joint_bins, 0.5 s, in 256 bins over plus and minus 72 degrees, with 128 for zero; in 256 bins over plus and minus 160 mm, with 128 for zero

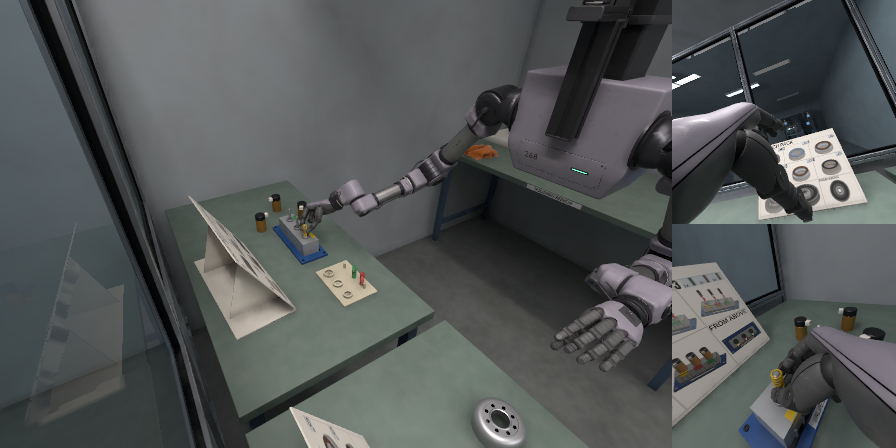R joints -5 36 84 -2 -33 105, 517 -560 98, 65 23 -73, 34 -94 1, 9, tips 15 32 124, 21 56 126, 5 54 125, -12 43 56, -28 40 51. L joints -31 6 138 0 -17 24, 411 263 280, 78 -24 -58, -62 -22 -75, 96, tips 15 12 123, 26 -105 124, 5 -106 125, -16 -106 122, -40 -102 103. Torso joints 588. Base. Camera 960 384 786, -44 -72 -54, -85 52 0

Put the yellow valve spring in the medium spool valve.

128 127 127 128 129 128 0 128 128 128 128 128 128 128 128 128 128 128 128 128 128 128 128 128 128 128 128 128 255 128 128 128 128 128 128 128 128 128 128 128 128 128 128 128 128 128 128 128
